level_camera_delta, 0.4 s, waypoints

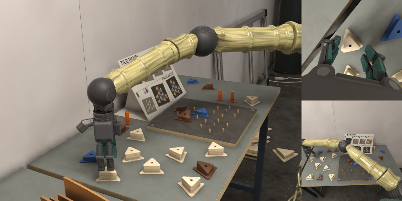R -154 560 960, 0 100 0, 1 0 100, 66. Base. Camera 625, -1 35 94, 100 3 0

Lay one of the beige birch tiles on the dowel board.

R501524500500500500500 B500500500
